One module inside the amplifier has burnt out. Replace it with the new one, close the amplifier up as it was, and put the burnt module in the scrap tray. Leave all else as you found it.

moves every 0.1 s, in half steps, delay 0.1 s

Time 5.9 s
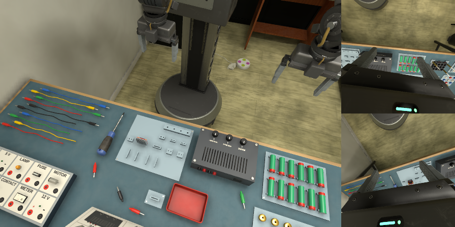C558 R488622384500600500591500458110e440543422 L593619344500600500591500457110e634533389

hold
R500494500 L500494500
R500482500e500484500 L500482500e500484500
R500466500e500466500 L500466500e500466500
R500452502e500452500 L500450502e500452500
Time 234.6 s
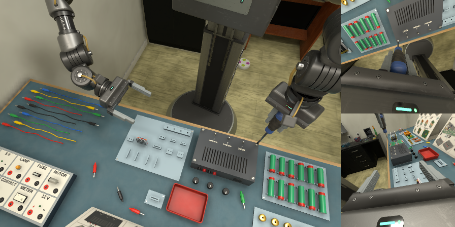C558 R475640340589526461460500408110e404580420 L574627315500600500442500582029e629534307

L500498502500610500500
L500498502500610500500
L500500500500610500500e500500500
L500502500500608500500e498498500
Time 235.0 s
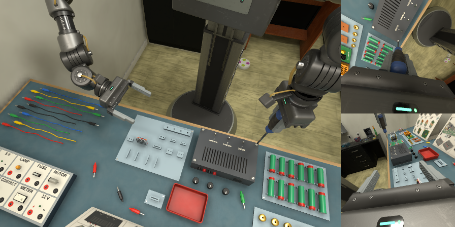C558 R475640340589526461460500408110e404580420 L573626316500600500513500599029e629534307

L498500500500606500500e498498500
L498500500500588500500
L500498500500566500500
L500498500500536500500
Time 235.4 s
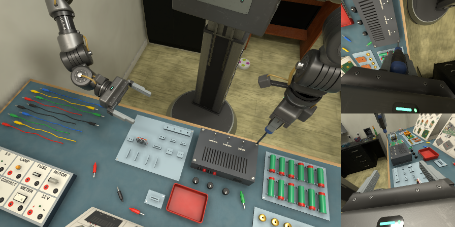C558 R475640340589526461460500408110e404580419 L573627316500600500573500568029e629534307

hold
hold
L500500500500500500500
hold
hold
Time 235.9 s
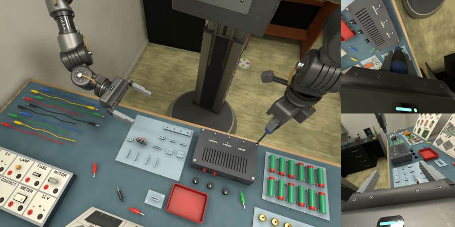C558 R475640340589526461460500408110e404580419 L573627315500600500583500555029e629535307

L500502500
L500506500
L500508500
L500508500
hold
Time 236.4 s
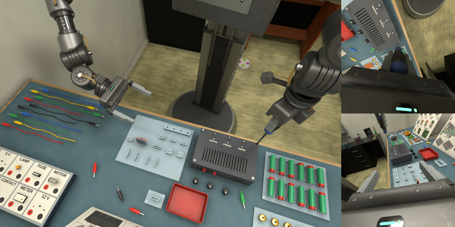C558 R475640340589526461460500408110e404580419 L573628315500600500583500555029e629535307

L500504500500498502500
L500504498500480502500
L500504498500458502500
L500502500500428502500e500498502
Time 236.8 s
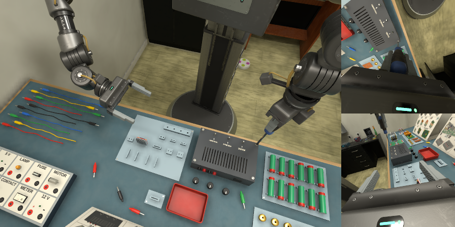C558 R475640340589526461460500408110e404580419 L573628315500600500583500556029e629536307

L500502500500406500500e500496502
L500502500500394500500e500498502
L500502500500390500500
L500502500500392500500
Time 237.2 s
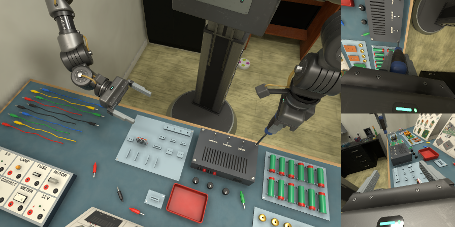C558 R475640340589526461460500408110e404580420 L573628315500600500536500593029e629535307

L500504500500392500500e498500500
L500504500500390502500e498498500
L500504502500390500500e498500500
L500504502500390500500e500502500
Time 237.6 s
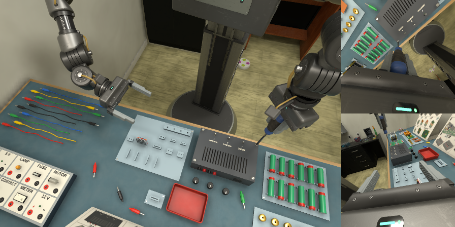C558 R475640340589526461460500408110e404580420 L574628315500600500464500593029e629535307

L500504500500392500500e500504500
L500504500500392502500e502502500
L500504502500392502500e502502498
L500504502500392502500e500502500
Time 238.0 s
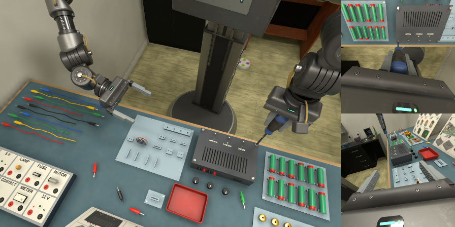C558 R475640340589526461460500408110e404580420 L573628315501600500415500552029e628535307

L498502500502390500500e500502500
L498504500502392500500e500502500
L498504500502390502500e502502500
L500504502500392502500
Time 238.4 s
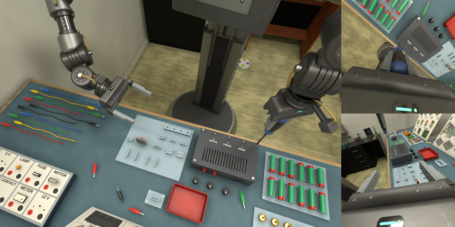C558 R475640340589526461460500408110e404580420 L573628315501600500404501472029e628535307

L500504502500390502500
L500504502500390502500
L500504500502390502500e502502502
L500504500502390502500
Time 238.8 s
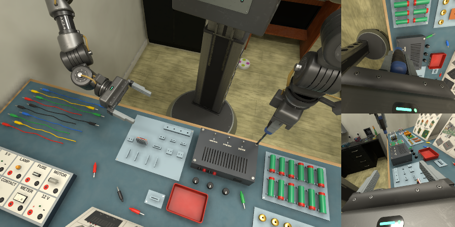C558 R475640340589526461460500408110e404580419 L574628316500600499448500415029e628535307

L500504500502392502500
L500504500500392500500
L500504500500394500500e498500500
L500504500500410500500e498498500
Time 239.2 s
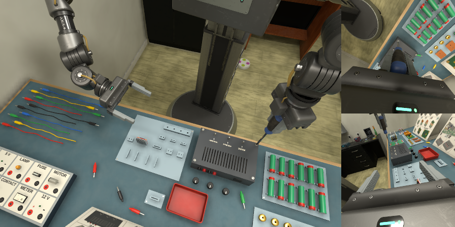C558 R475640340589526461460500408110e404580420 L574628316500600500510500400029e629535307

L500502500500434502500e502498500
L500498500500462502500e502498500
L500494500e504496502
L500490500e503494504
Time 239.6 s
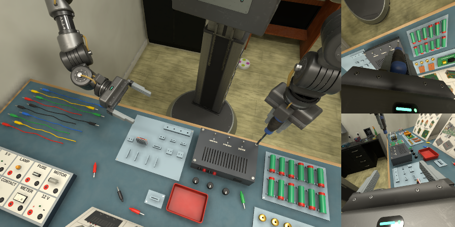C558 R475640340589526461460500408110e404580419 L574628316500600500562500422029e628534307

L500488502500504500500e503494504
L500490502500520500500e502496502
L500496500500544500500e502498502
L500498498500572500500
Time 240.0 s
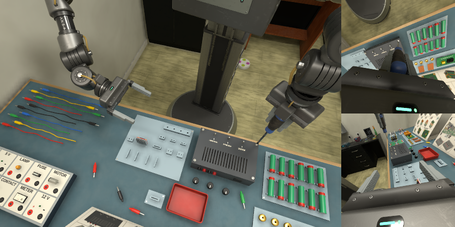C558 R475640340589526461460500408110e404580419 L574626316500600500560500420029e629533308

L500502500500594500500
L500500500500604500500
L500500500500606500500e498498500
L500498500500608500500e496496500
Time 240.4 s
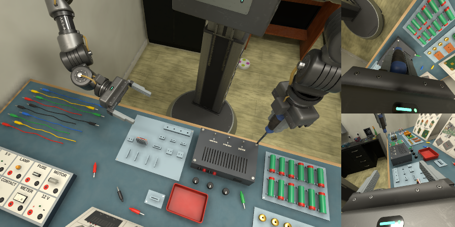C558 R475640339589526461460500408110e404580420 L574626316500600500506500400029e630534308

L500498500500608500500e496496500
L500500500498608500500e498502500
L500502500498608500500e500502502
L500500500500610500500e498502500
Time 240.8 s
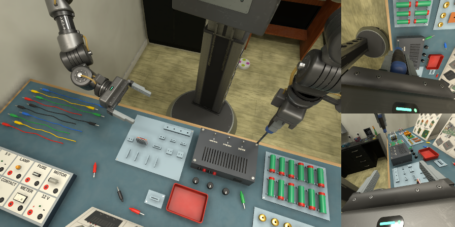C558 R475640340589526461460500408110e404580419 L574626315500600500437500422029e629534308

L500500502500610500500e498500500
L500500500500608500500
L500502500500608500500
L500498498500608500500
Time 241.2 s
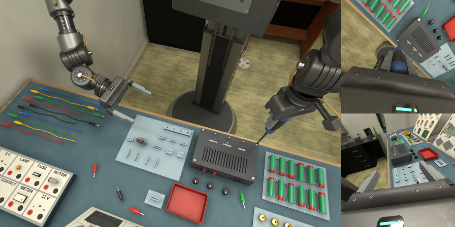C558 R475640340589526461460500408110e404580419 L574627315500600500401500485029e629534307

L500498500500608500500e500498502
L500500500500610500500e498496502
L498500502500608500500e498496502
L498498500500610500500
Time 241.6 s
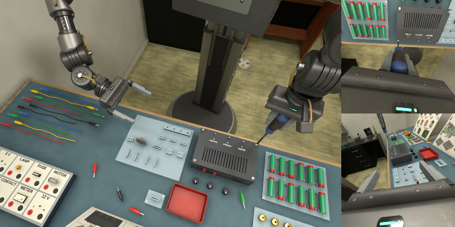C558 R475640339589526461460500408110e404580420 L574627315500600500412500548029e629534308

L500498500500608500500
L502498500500608500500
L502498502500608500500e502498500
L500498502500608500500e500496500
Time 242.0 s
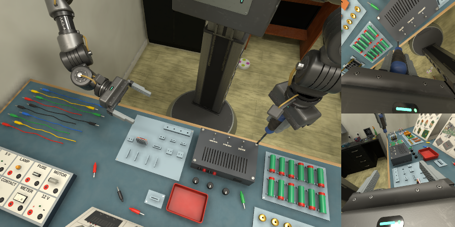C558 R475640340589526461460500408110e404580420 L573626315500600500468500595029e629535307

L498498500500610500500e498496500
L500500500500608500500
L500500500500606500500
L502500500500588500500e500498500
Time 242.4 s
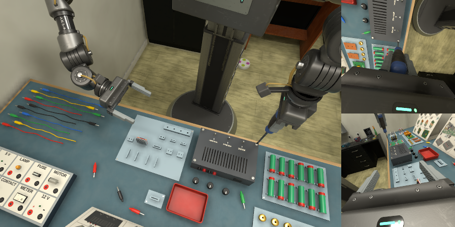C558 R475640340589526461460500408110e404580420 L573626315500600500540500592029e629534307

L500500500500566500500
L500500502500536500500
L500500502
hold
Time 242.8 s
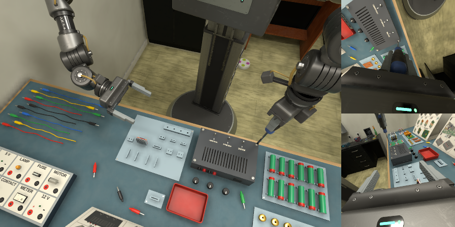C558 R475640340589526461460500408110e404580419 L573627315500600500583500556029e629534307

L500498500500500500500
hold
L500502500
L500506500
L500508500
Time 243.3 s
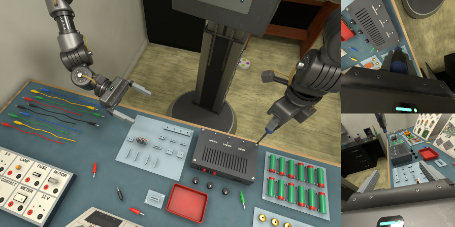C558 R475640340589526461460500408110e404580419 L573627315500600500584500555029e629534307

L500508500
L502506500
L500504500
L500502500500490500500
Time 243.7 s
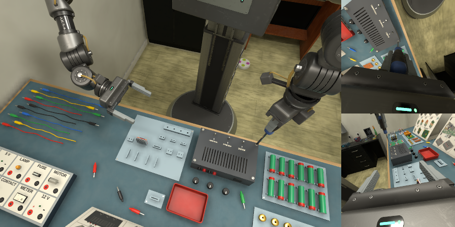C558 R475640340589526461460500408110e404580419 L573628315500600500584500555029e629535307

L500502498500468500500
L500502498500440500500
L500502500500412500500e500498502
L500502502500396500500e500496502
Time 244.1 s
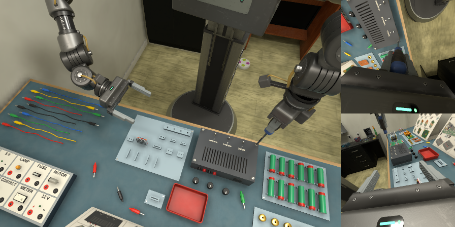C558 R475640340589526461460500408110e404580419 L573628315500600500571499570029e629536307

L500502502500388500500e502498502
L500502500500388500500e502502500
L502502500500388500500e502502500
L502502500500386502500e502500500
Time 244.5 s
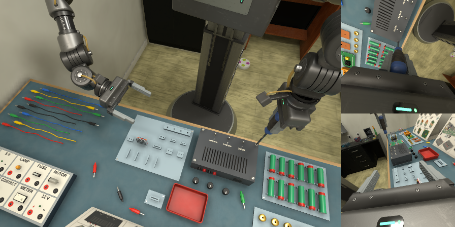C558 R475640340589526461460500408110e404580420 L573628315500600500516500599029e629535307

L502502502500388500500
L500502502500386500500
L500504502500388500500
L500504500500388500500e498500500
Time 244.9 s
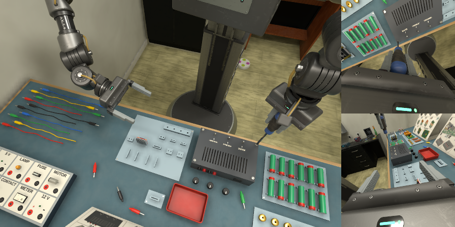C558 R475640340589526461460500408110e404580419 L574628315500600500435500576029e629535307

L500504500500390500500e498498500
L500504500502390500500e498500500
L500504500502388500500e500502500
L500504500500386500500e500502500
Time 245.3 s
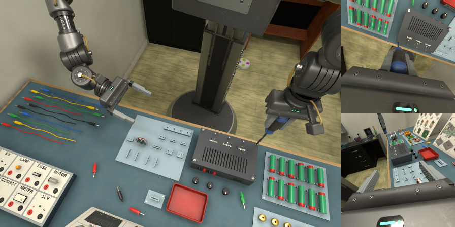C558 R475640340589526461460500408110e404580419 L574628316500600500401500511029e629535307

L500504500500390500500e500502500
L500504500500400500500e500502500
L500504500500420500500e500500498
L500500500500448500500
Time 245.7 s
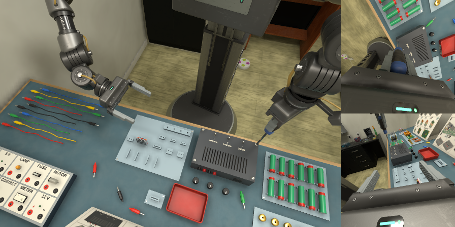C558 R475640340589526461460500408110e404580420 L574628315500600500415500447029e629535307

L500496500500474500500
L500492500
L500488500
L500490502
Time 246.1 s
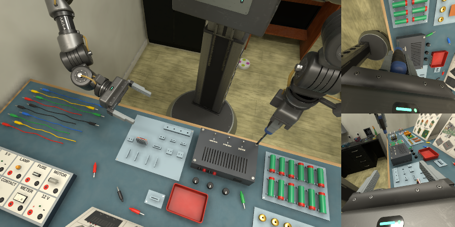C558 R475640339589526461460500408110e404580420 L574628315500600500436500423029e629534307

hold
hold
hold
L500486500
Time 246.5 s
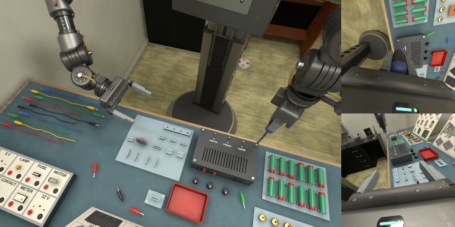C558 R475640340589526461460500408110e404580420 L574626316500600500436500423029e629534308

L498472500500502500500
L485466504500508502500
L469470508500516500500
L448482510500524500500
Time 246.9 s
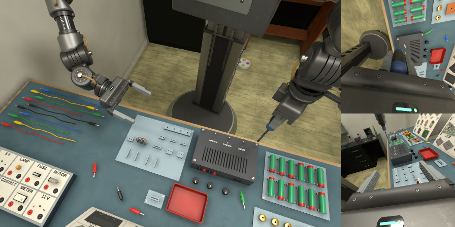C558 R475640340589526461460500408110e404580420 L572622316500600500433500425029e629531309

L434492510500530500500
L428500511502532502500e427486489
L430502512502532502500
L432500512500532502500
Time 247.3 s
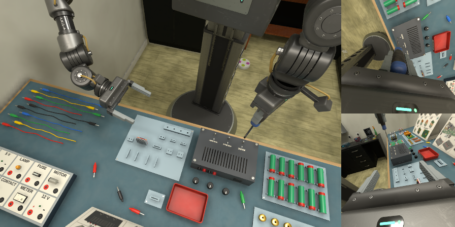C558 R474640339589526461460500408110e404580420 L559620318500600500420500440029e617528307

L432498512500534502500
L433498508500534502500
L433500508500534502500
L431500508500532502500
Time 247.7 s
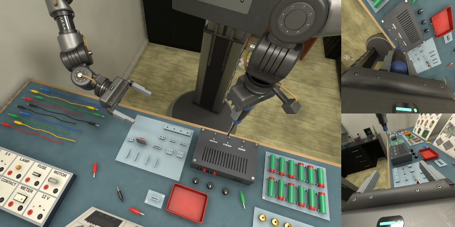C558 R475640340589526461460500408110e404580419 L546620320499600501408499460029e603527306

L432500510500532502500
L430500510500532502500e432494510
L430498510500534502500
L430498510500534502500
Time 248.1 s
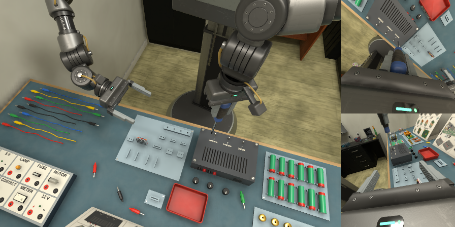C558 R475640339589526461460500408110e404580419 L532620322498600501402499482029e590527307

R502498500500500500495 L432500510500532502500
R510498497498500498500 L432500510500532502500
R519496494497500496485 L434500512500532502500
R531494490497500494500 L438504513500530502500
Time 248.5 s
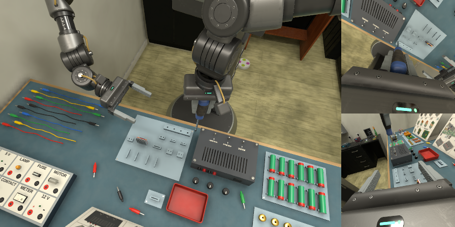C558 R476639339589525461460500408098e404580419 L519620324498600502400498504029e577526310

R540492487497500492490 L444512511500526500500
R548490484495500489500 L453528508500516500500
R549492482495500487490 L461544507
R549492480495500487500 L469550506e461530505
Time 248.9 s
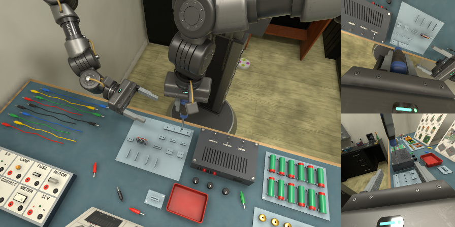C558 R484638336590518461460500408078e407584416 L508624327498600502402498519029e566529313

R549494482495500489492 L475544507
R549496482495500491500 L481532506
R548498484497500494495 L487522507
R549502482498500496500
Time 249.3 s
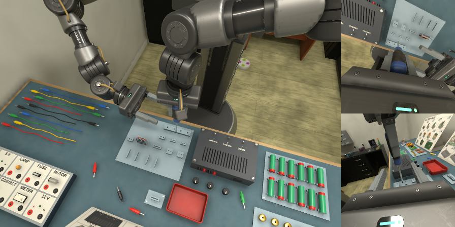C558 R493637332591511461460500408062e411590412 L503632328498600502402498519029e559534314

R546502483500500498496 L498504502
R538500484
R532500488
R525502491 L500498500
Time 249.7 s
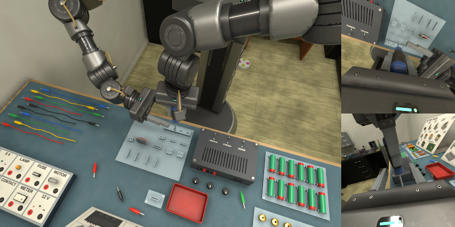C558 R501637329592509461461500408058e415593407 L503633328498600502402498519029e558536314

R519502492
R511502495
R504500498500500500503
hold
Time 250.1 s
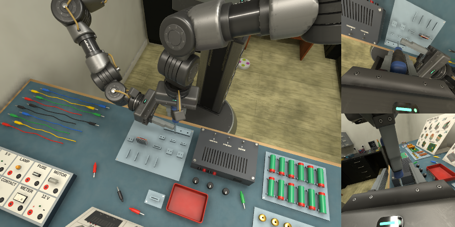C558 R505638327591509461460500408058e417594405 L503633328498600502402497519029e558536314

hold
R500500500500500500495
R500500500
hold
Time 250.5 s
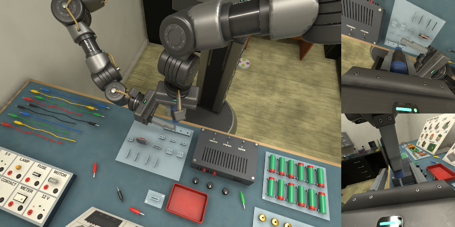C558 R505637327591509461460500408061e417594405 L503633328498600502402497519029e558536314

R500500500500500500506
hold
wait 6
R500500502500500500460
R500500502500500500460
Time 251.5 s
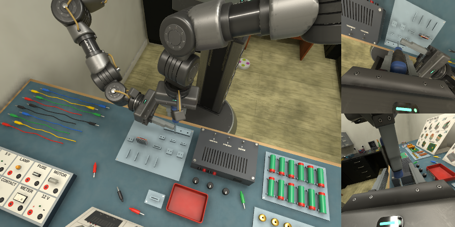C558 R505638327591509461460500408056e417594405 L503633328498600502402497519029e558536314

R500500500500500500460
R500498500500500500462
hold
hold
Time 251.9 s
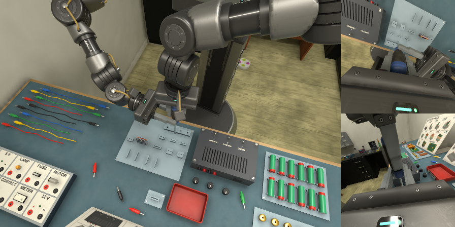C558 R505638328592509461461500408027e417594405 L503633328498600502402497519029e558536314

hold
hold
R500500498 L502500502500502500521
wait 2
R500500500500500500500
L500500500
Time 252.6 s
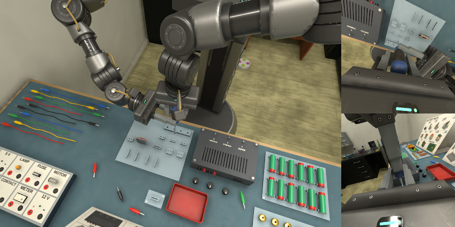C558 R504638327591509461460500408027e417594405 L503633329498600502402497520047e558536314

hold
hold
hold
L500490500
L502478500
